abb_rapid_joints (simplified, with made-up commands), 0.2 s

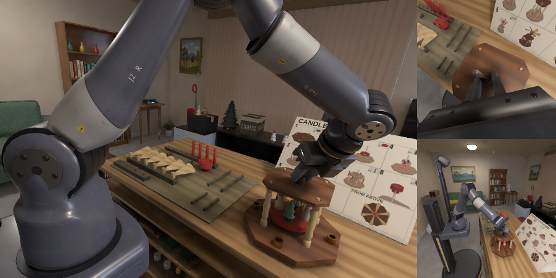R joints 48 43 76 38 69 -111, 486 -286 1056, 40 41 -82, 72 -70 0, 25. Torso joints 589. Base. Camera -52 -377 1287, 77 57 -30, 61 -79 7
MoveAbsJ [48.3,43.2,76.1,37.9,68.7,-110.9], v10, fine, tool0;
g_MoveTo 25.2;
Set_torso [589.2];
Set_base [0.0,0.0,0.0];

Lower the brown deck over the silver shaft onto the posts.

MoveAbsJ [48.3,43.3,75.9,37.9,68.8,-110.9], v10, fine, tool0;
g_MoveTo 17.0;
Set_base [0.1,0.2,0.0];
